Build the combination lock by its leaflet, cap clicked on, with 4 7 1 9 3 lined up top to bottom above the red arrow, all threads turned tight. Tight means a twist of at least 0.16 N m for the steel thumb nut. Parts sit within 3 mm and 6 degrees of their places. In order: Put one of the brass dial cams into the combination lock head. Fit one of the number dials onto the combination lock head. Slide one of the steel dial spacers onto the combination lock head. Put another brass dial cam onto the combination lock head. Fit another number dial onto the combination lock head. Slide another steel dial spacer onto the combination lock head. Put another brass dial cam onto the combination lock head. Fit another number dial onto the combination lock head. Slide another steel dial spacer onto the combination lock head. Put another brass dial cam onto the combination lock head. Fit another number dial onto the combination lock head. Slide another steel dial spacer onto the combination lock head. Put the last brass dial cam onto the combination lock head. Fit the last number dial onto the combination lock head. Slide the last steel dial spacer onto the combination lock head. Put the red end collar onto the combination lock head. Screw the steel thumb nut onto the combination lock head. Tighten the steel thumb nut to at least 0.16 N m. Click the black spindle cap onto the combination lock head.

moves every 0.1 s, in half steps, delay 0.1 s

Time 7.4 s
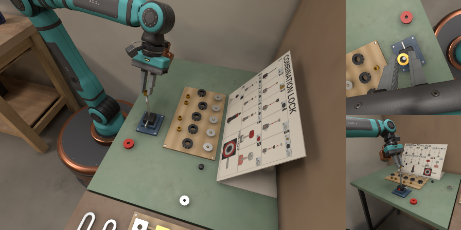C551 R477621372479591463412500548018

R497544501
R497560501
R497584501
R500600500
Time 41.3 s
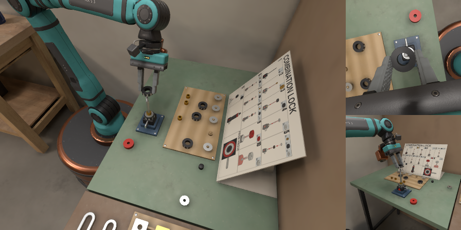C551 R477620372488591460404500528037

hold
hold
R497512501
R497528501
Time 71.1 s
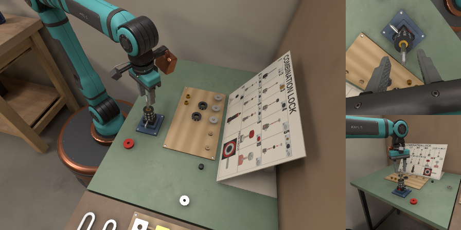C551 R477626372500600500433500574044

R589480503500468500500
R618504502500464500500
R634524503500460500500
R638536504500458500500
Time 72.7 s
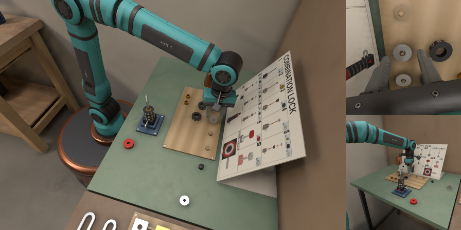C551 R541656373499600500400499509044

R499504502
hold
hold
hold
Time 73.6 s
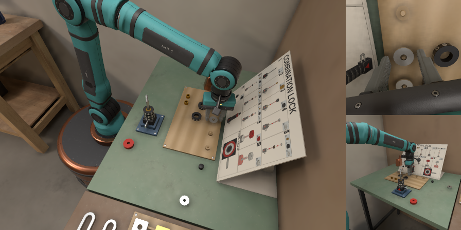C551 R541660374500600501400500508044

hold
R499498502500500500484
hold
hold
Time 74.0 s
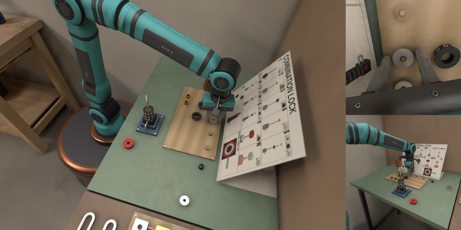C551 R541661374500600501400500508033

R499498502500500500493
R497496501
R497484501
R497466501
R492434502
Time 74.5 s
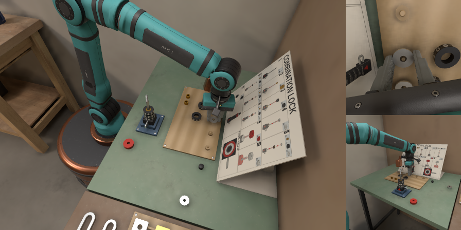C551 R541660374500600501400500508032

R483406501
R461384501
R441374500
R416378501
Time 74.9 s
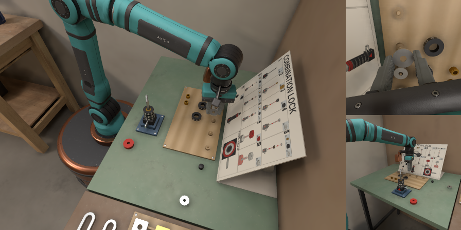C551 R538647374500600501400500508032

R397388500
R383402500
R371416497
R362432499
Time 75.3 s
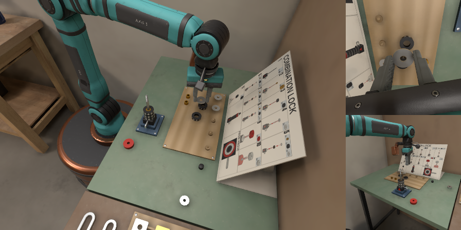C551 R523630373500600501400500508032

R356444498
R351458499
R349470498
R354486498
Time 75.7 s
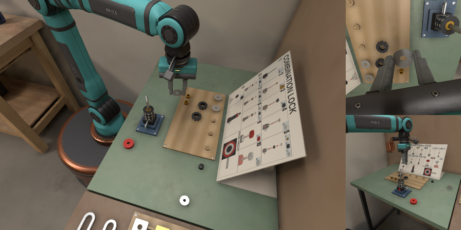C551 R501621372501600501400501508032

R365496499
R391506499
R422508499
R455506500
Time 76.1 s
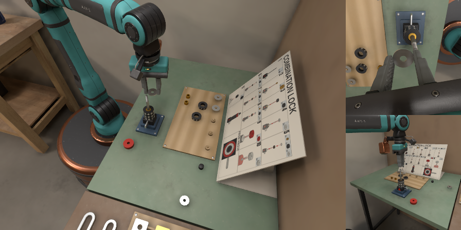C551 R481620372501600501400501508032

R478504500499500502500
hold
hold
hold
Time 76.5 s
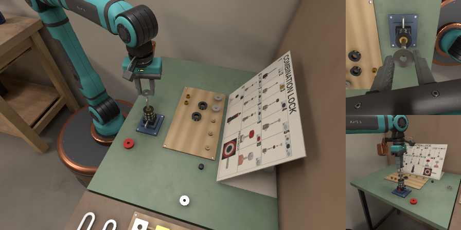C551 R477621372500600500400500508032

hold
R497498501
hold
R496498500
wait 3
R497504501
R499512502
R499522502
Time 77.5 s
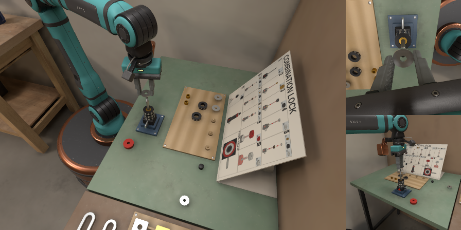C551 R477621372500600500400500508032

R499530502
R497544501
R497558501
R497572501
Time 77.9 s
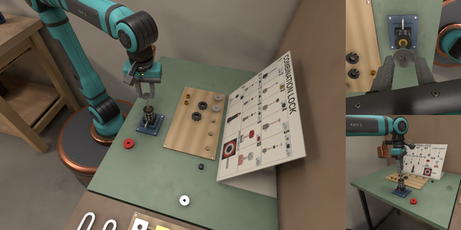C551 R477626372500600500400500508032

R497578501
R497568501
R497552501
R497530501
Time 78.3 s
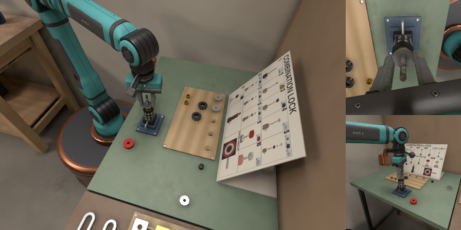C551 R477637372500600500400500508032

hold
hold
hold
hold
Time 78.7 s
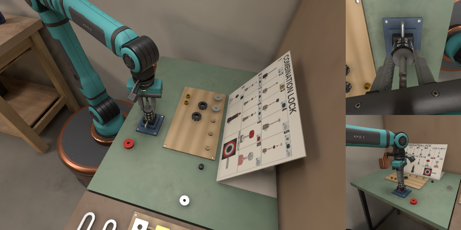C551 R477641372500600500400500508032

R499498502500500500512
hold
hold
hold
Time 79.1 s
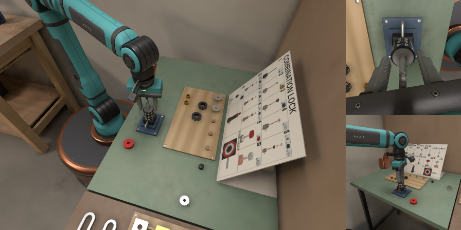C551 R477641372500600500400500508044

R498492499
R498480499
R498454499500500500485
R497424501
R499404502
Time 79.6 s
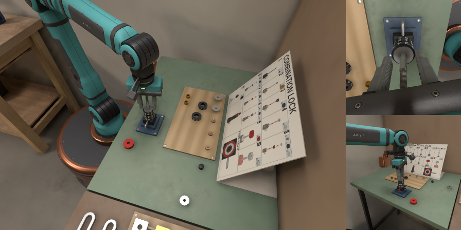C551 R477638372500600500400500508030

R502400504
R521412516
R548432536
R578456556
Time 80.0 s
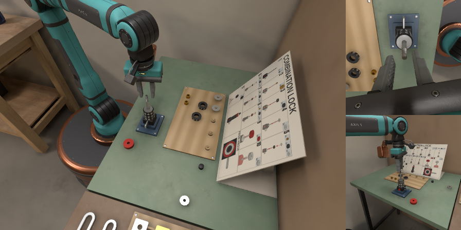C551 R478623373500600500400500508029

R599484571
R609512578
R613538580
R606562576
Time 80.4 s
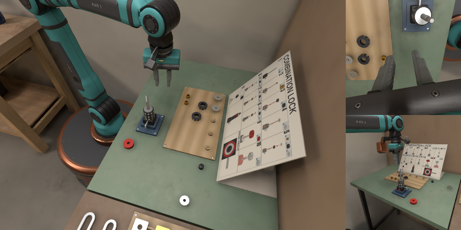C551 R493621383499600500400499508029

R596584569
R582604560
R568620549
R552628538
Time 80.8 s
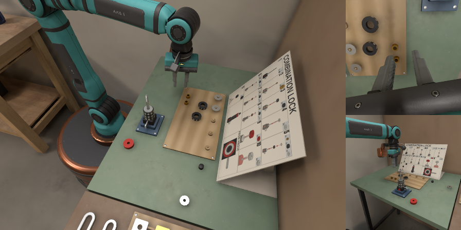C551 R508634394499600500400499508029

R533628526
R518612516
R508586510
R502554504
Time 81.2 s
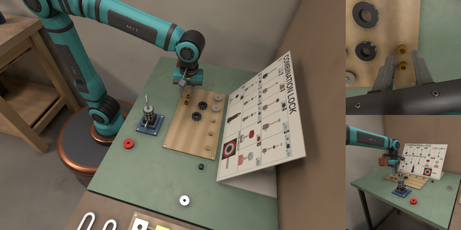C551 R514653398499600500400499508029

hold
R499510502
hold
hold
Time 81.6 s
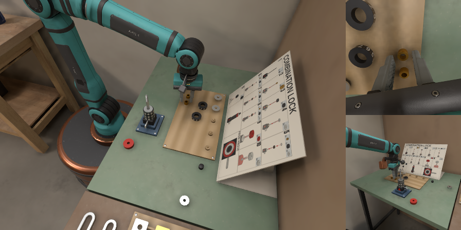C551 R514658398500600500400500508029

hold
R499512502
R499524502
R499526502
hold
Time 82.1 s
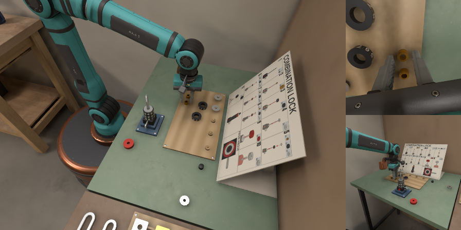C551 R515660398500600500400500508029

R497504501
hold
R497498501500500500484
hold
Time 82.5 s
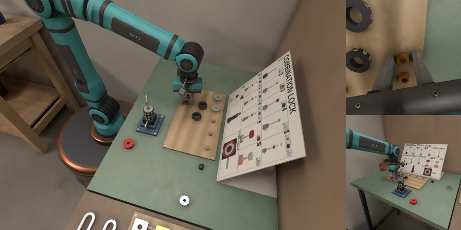C551 R515662398500600500400500508029

hold
R497498501500500500494
R499496502
R499484502
R498468499
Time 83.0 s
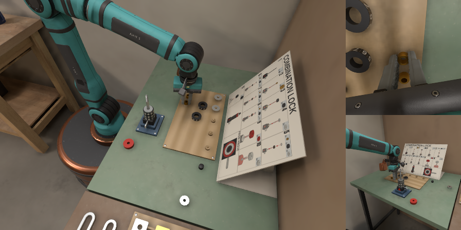C551 R514662398499600500400499508017

R495438497
R490408493
R480382487
R466368478
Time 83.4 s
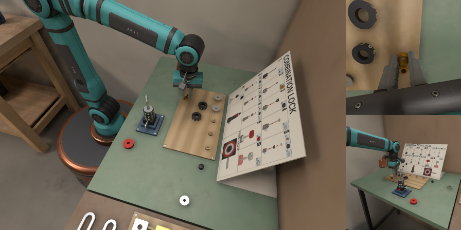C551 R514653398500600501400500508017

R450368467
R435374458
R418388447
R404402438
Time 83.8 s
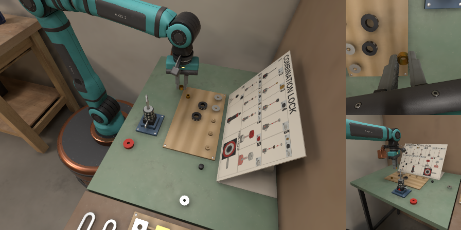C551 R507633393500600501400500508017

R394422429
R387440424
R388464423
R394482429
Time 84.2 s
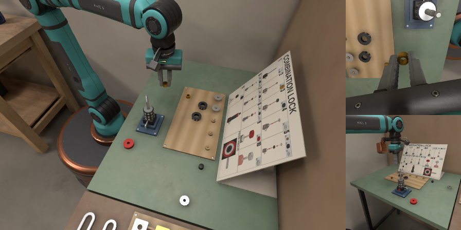C551 R491621382500600501400500508017

R414498442
R436504459
R463506476
hold
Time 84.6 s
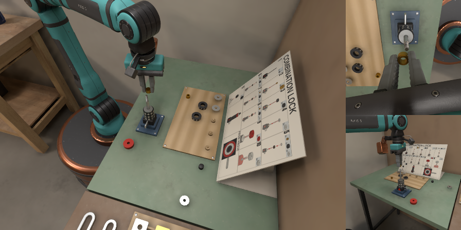C551 R478620373500600501400500508017

R492502495
hold
hold
hold
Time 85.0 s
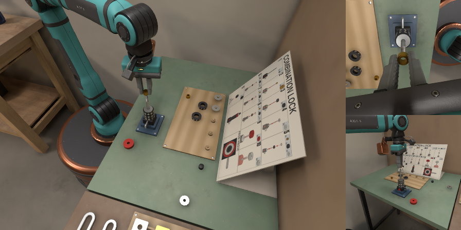C551 R477620372499600500400499508017

R499504502
R499512502
R499520502
R497528501
R497542501
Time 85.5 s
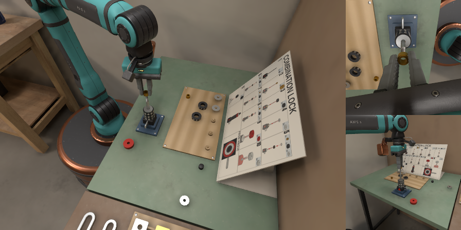C551 R477622372499600500400499508017

R497556501
R497570501
R497576501
R497568501
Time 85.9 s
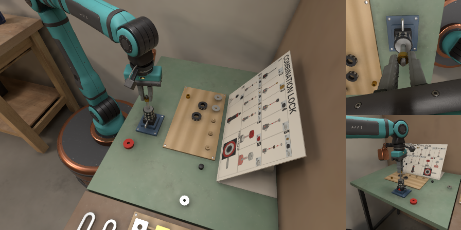C551 R477630372499600500400499508017

R497552501
hold
R499512502
hold
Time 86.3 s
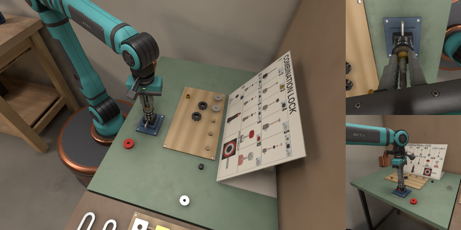C551 R477639372499600500400499508017

hold
hold
R497498501498500499512
hold
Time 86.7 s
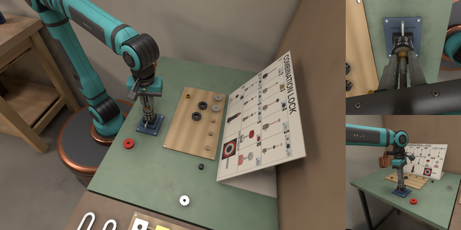C551 R477640372499600500400499508017

hold
hold
R498496499500500500521
R498486499
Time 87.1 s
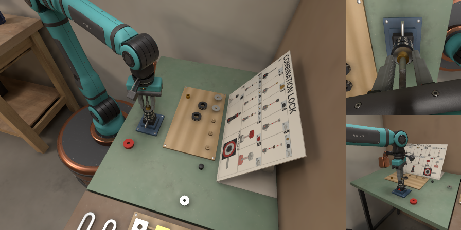C551 R477640372500600500400500508039

R497472501
R497442501501498498500
R499414502501496498500
R506398502500492500500
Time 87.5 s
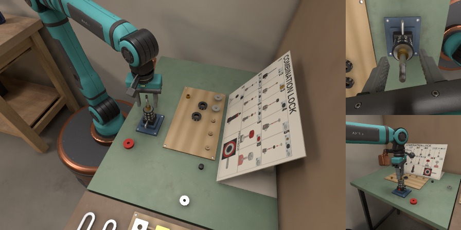C551 R477635372500600500400500508050

R519398503500490500500
R551422507500486500500
R583450511500484500500
R612488515500482500500
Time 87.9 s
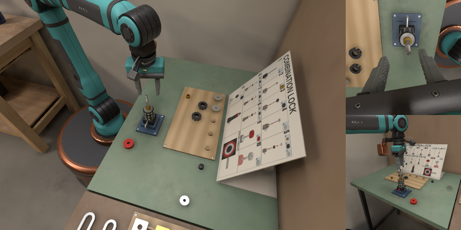C551 R481620373500600500400500502050

R627516518500482500500
R628544519500482500500
R626562519501482498500
R617580518501480498500
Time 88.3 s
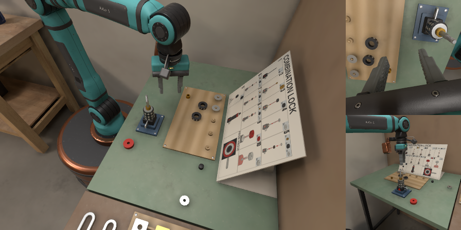C551 R500623375499600500400499492050

R606594516501480498500
R593608515501480498500
R580616513501480498500
R560618510501482498500
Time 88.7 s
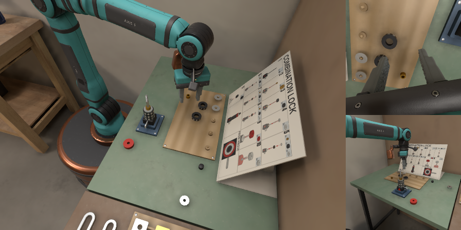C551 R517637377499600500402499482050

R541614507500486500500
R523592505500490500500
R509566504
R503538502
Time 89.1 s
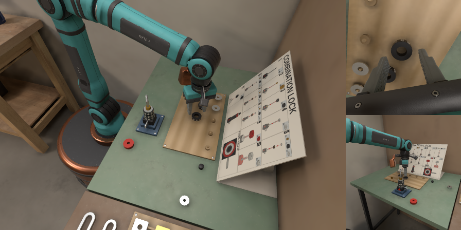C551 R524655378499600500403499474050

hold
hold
hold
hold
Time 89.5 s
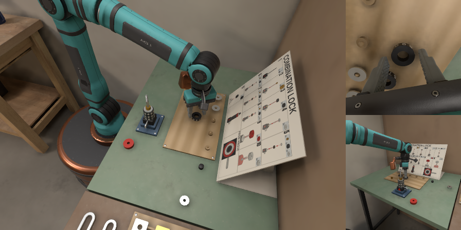C551 R524658378499600500403499474050

R499510502
R498522503
R498524503
hold
hold
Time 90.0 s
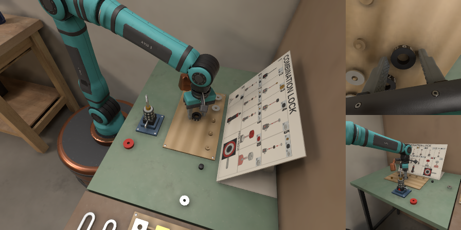C551 R524661379499600500403499474050

hold
R497498501501502498482
hold
hold
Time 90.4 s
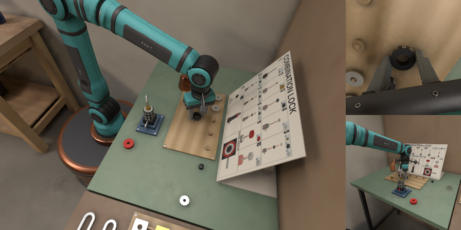C551 R524662379500600501403500474037

R499498502498500499500
R499496502
R499484502498500499493
R497468501
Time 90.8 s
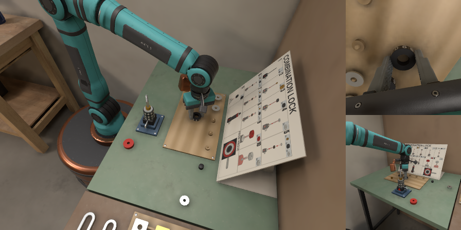C551 R524662379500600500403500474037

R494434501500506500500
R488406500500512500500
R473380497500522500500
R456368495500530500500
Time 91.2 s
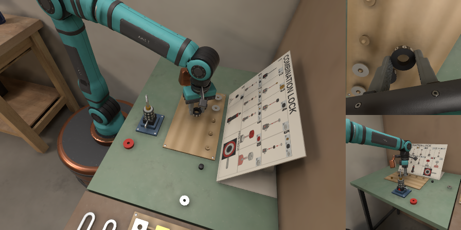C551 R523652379500600500402500478037

R435368494500534500500
R416374491500538500500
R399388487499538502500
R384402484499538502500
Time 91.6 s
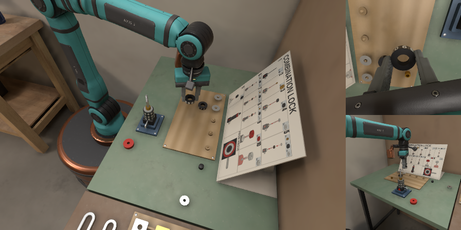C551 R514632377501600500400501496037

R371422483499538502500
R363442483500538500500
R361464484500536500500
R369484485499530502500
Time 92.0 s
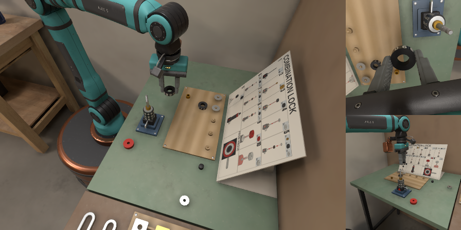C551 R494620374501600500401501517037

R394498486499522502500
R424506492
R456508495
R478504498
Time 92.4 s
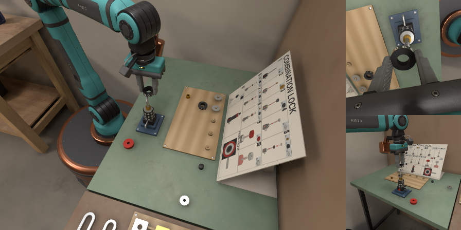C551 R478619372501600500404501528037

hold
hold
hold
R497508501
R497520501
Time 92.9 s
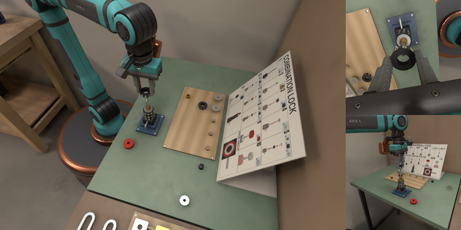C551 R477620372500600500404500528037

R497544501
R497562501
R499574502
R499574502
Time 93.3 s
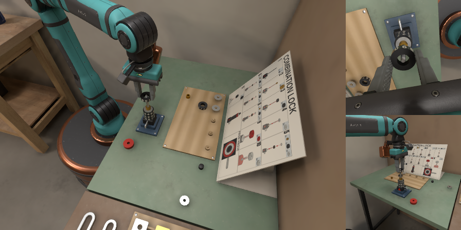C551 R477627372500600500404500528037

R499562502
R497546501
R497526501
hold
